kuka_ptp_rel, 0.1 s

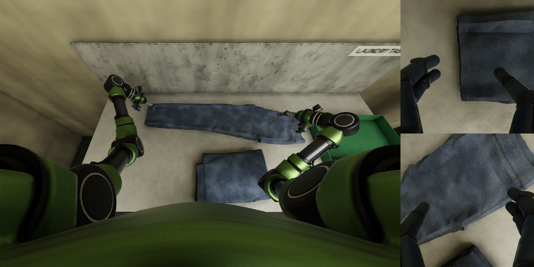R joints 50 13 112 60 -106 102, 482 -487 150, 38 0 -93, -60 -76 -25, 115, tips 0 -67 146, 12 65 147, -12 65 147. L joints 21 32 73 43 -113 75, 638 356 65, 13 -2 -99, -9 -100 0, 79, tips 0 49 145, 12 -48 147, -12 -47 147. Torso joints 609. Base. Head 0 63. Camera 97 0 775, 45 0 -89, 0 -100 0

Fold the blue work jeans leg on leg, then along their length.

R: GRIP(114.6)
L: PTP_REL {A1 0.09, A2 -0.02, A3 -0.67, A4 -0.22, A5 0.43, A6 0.12}
L: GRIP(79.6)
